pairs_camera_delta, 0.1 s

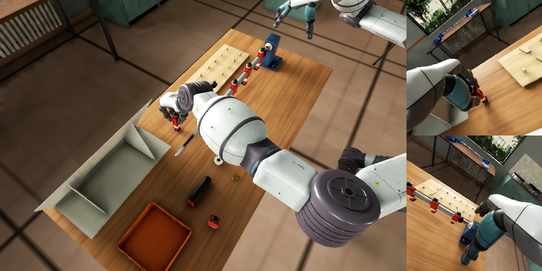R 366 -434 938, -1 54 84, -82 -48 30, 119, tips 21 -14 152, 30 130 154, 6 130 155. L -108 -69 911, -1 53 85, 83 48 -29, 18, tips 22 -39 153, 34 -77 154, 9 -77 154. Camera 1619, 1 -54 -84

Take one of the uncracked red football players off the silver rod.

R: position x=+0 y=+0 z=+0 | L: position x=+0 y=+1 z=+1 grip=-15 thumb thumb_x=+2 thumb_y=-16 thumb_z=-5 index index_x=-2 index_y=+8 index_z=-3 middle middle_x=-1 middle_y=+9 middle_z=-4
